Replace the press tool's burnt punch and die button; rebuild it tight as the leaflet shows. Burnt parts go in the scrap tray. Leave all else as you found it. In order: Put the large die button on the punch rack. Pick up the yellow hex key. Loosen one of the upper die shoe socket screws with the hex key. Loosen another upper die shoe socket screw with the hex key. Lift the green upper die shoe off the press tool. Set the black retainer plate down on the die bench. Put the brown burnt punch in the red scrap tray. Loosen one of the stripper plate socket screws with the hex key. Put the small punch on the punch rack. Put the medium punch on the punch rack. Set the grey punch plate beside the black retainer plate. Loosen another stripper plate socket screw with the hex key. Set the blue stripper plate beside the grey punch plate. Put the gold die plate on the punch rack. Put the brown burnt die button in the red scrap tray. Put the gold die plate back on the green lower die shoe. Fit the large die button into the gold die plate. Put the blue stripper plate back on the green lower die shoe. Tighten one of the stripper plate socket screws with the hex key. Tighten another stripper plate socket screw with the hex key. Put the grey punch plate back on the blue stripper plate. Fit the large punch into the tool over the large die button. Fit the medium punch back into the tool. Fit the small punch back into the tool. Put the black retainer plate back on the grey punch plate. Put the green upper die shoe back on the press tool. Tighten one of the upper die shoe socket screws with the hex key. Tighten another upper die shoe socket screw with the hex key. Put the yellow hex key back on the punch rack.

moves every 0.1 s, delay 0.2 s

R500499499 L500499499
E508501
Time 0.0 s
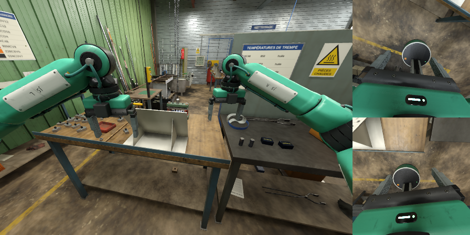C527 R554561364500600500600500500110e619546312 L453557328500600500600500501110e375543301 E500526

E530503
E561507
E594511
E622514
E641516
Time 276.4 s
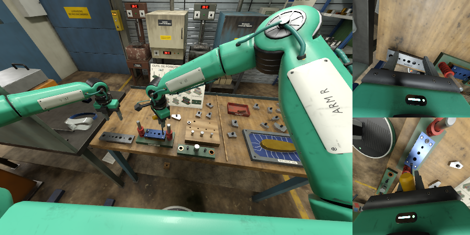C546 R484619351500600500437500578019e559518321 L409629368500600500600500503068e359557293 E503546

R500501499500443501500
R500501500500443501500
R500501500500444501500e506515505
R500501500501444501500
R500501500501444501500
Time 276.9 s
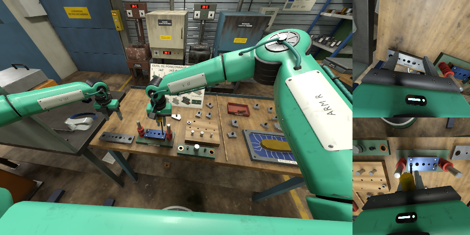C546 R484619351501600500401501487019e565527324 L409629368500600500600500503068e359557292 E503546

R500501500501443502500
R500501501500444502500
R500500501500444502500
R500500500501444502500e504513503
R500500500501444502500
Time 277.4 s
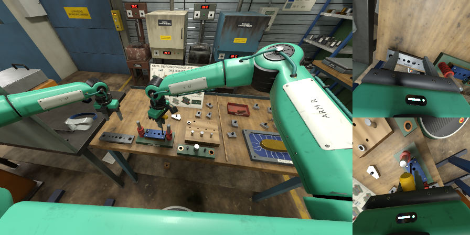C546 R483620351501600499460500408019e567534326 L409629368500600500600500503068e358557292 E503546

R500500500501444502500
R500500500500444502500e503511502
R500500499500444502500
R500500499500443502500
R500500499500444502500
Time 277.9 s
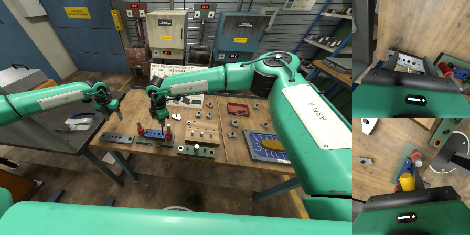C546 R484619351501600500558499418019e569539327 L409629368500600500600500503068e358557292 E503546

R500500499500444501500e500510502
R501500499501444501500
R501500499501444501500
R501500500501444501500
R501500500501444500500
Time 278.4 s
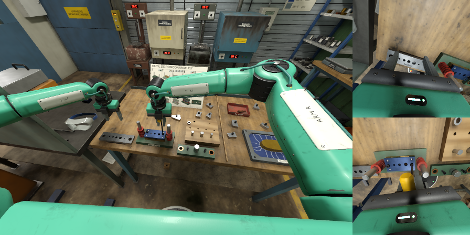C546 R483620351500600500600500508019e571544328 L409629368500600500600500503068e359557292 E503546

R501500500501444500500e500505500
R501500500501449501500
R501500501501468501500
R501500501501488501500
hold
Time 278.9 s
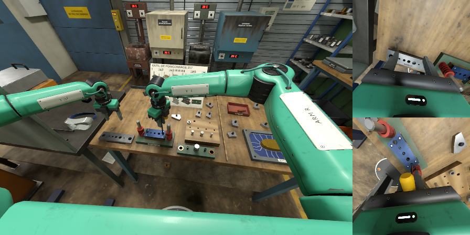C546 R483619351500600499550501586019e572547328 L409628368500600500600500503068e359557292 E503546

hold
R500495500502506500500
R500490500501515500500
R501490500501531500500
R502495499501546500500
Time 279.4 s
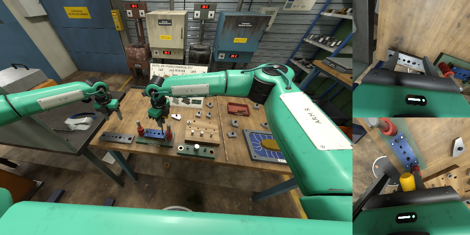C546 R483618351501600499551500586019e572547328 L409628368500600499600500503068e358557292 E503546

R502498498500553500500e499491499
R502499498500554500500
R501499498500554500500
R501500498499554500500
R501498498499554500500
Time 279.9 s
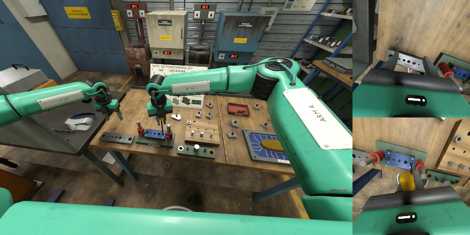C546 R484617351500600501599500516019e572543328 L409629368500600500600500503068e358557292 E503546

R502498498500555500500
R502499498500554500500e496492499
R501500499500554500500
R500499499500554500500
R501499499500555500500
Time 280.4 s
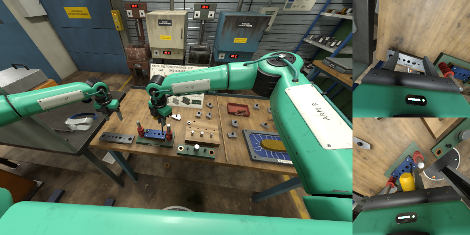C546 R484617351500600500567500426019e571539327 L409629368500600500600500503068e358557292 E503546

R501499499500555500500e494490498
R501499499500554500500
R501499499500555500500
R501499498499554500500
R501499498499554499500e492489497
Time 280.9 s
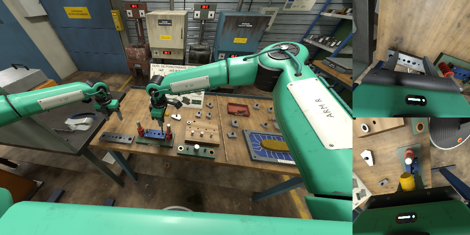C546 R484617351500600501473500404019e569534326 L409629368500600499600500503068e359557292 E503546

R501499498500554499500
R501499499500554499500
R502499499500555500500
R501499499500555500500
R501499498500554500500e488486495
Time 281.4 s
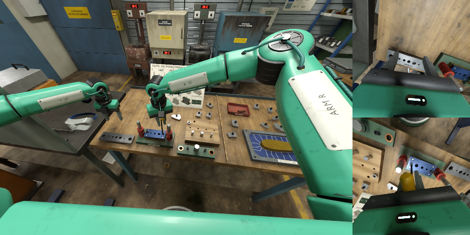C546 R484617351500600500404500471019e566527324 L409629368500600500600500503068e359557292 E503546

R501499499500554499500
R501499499500555499500
R501499498500555500500
R501499498500550500500
R501499499500532500500
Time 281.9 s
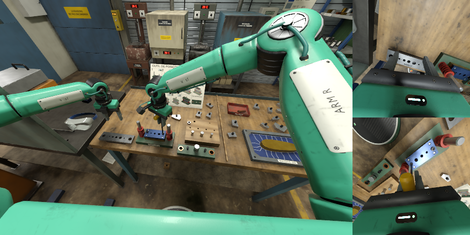C546 R484618351500600500425500566019e561519321 L409629368500600500600500503068e359557292 E503546

R501498499500512500500
R501499499
hold
hold
hold
R501503499
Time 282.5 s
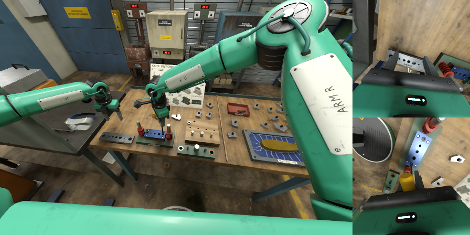C546 R484617351500600500455500589019e558515319 L409629368500600499600500503068e359557292 E503546

R501507499
R501506499
hold
R501502499
hold
R501502499500497500500
R501502499500478500500
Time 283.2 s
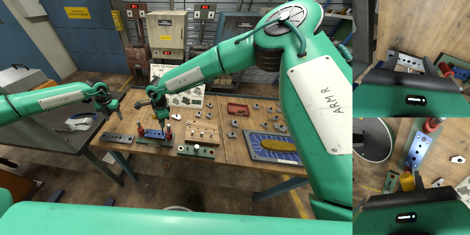C546 R484619351500600501455499589019e558516320 L409629368500600500600500503068e359557292 E503546

R501501499500456501500
R501501499500446501500
R501501499500444501500
R500501499500444501500e508518507
R500501500500444501500
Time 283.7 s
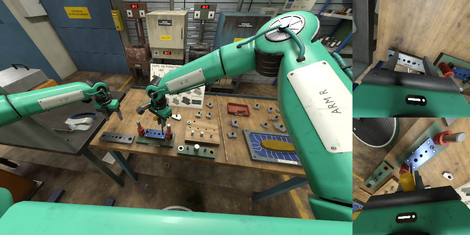C546 R484619351500600500417500555019e561521322 L409629368500600499600500503068e359557292 E503546

R500501499501444501500
R501501500501443501500
R501501500501443501500
R501501500501444501500e504514504
R500501501501444501500
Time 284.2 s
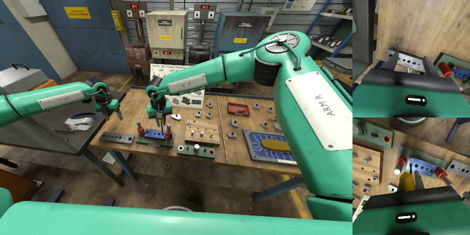C546 R483619351500600500410500457019e566529325 L409629368500600500600500503068e359557292 E503546

R500501501501444501500
R500501501501444502500
R500500500501444502500
R500500500500443502500e505511502
R500500499500443502500
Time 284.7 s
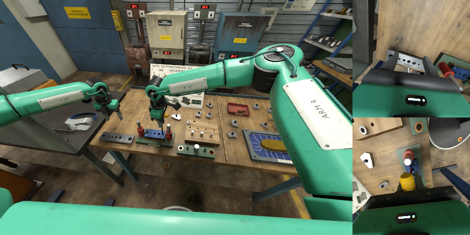C546 R484619351501600500489500401019e568536327 L409629368500600500600500503068e358557292 E503546

R500500499500444502500
R500500499500444501500
R500500499500443501500e502511502
R500500499500443501500
R501500499500444501500
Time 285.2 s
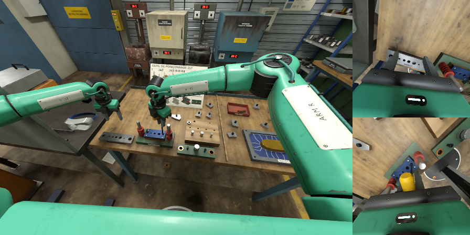C546 R483619351501600500580499440019e570541328 L409629368500600500600500503068e358557292 E503546

R501500499500444501500
R501500500501445501500e500507501
R501500500501444501500
R501500500501444501500
R501500500501448501500
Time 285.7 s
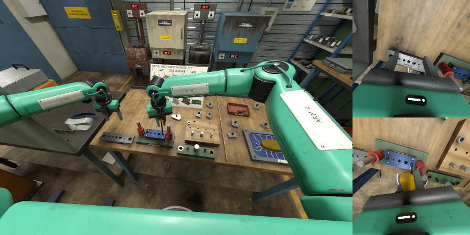C546 R483619351500600500593500538019e571545328 L409629368500600500600500503068e358557292 E503546

R501500501501467501500
hold
R500500500502498500500
R500500500
hold
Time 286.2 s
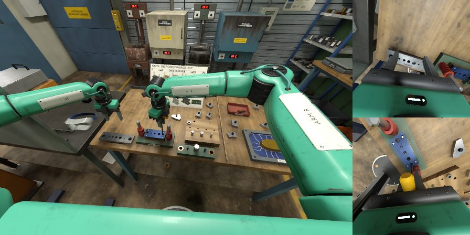C546 R483619351500600499547501588019e572548329 L409629368500600500600500503068e358557292 E503546

R501495501501506501500
R501490501501514501500
R501490500501531500500e498491499
R501495499501546500500e497490499
R501498498500553500500e498493499
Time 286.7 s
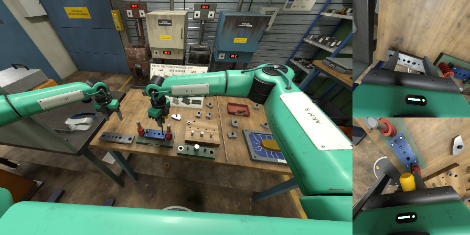C546 R483618351500600500554500584019e572546328 L409629368500600499600500503068e359557292 E503546

R502498498499554500500
R502499498499554500500
R502499499500554500500
R501499498500554500500e496492499
R501499498500554500500
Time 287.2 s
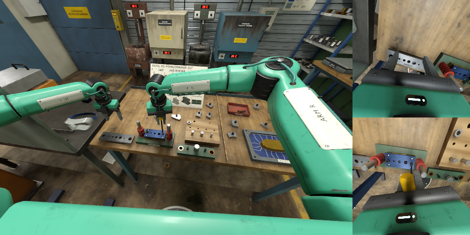C546 R484616351500600500600500506019e572542328 L409629368500600499600500503068e359557292 E503546

R501499498500554500500
R501499499500555500500
R501499499500555500500e495490498
R501500499500554500500
R501499499499554500500
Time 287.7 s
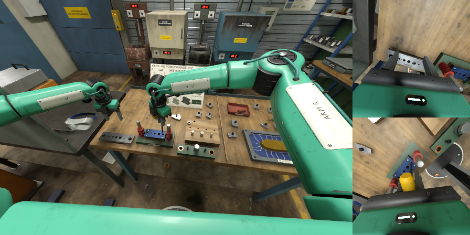C546 R484617351500600500559500419019e571538327 L409629368500600500600500503068e359557292 E503546

R501499499499555500500
R501499499500555499500
R501499498500554499500e492488497
R501499498500554500500
R501499499500555500500
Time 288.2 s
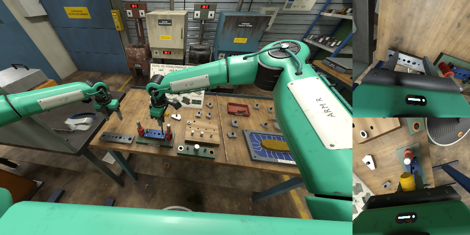C546 R484617351500600500463500407019e568532326 L409629368500600499600500503068e358557292 E503546

R501499499500554500500
R501499499500554499500
R501499498500554499500e488486495
R501499498500555500500
R501499499500555500500
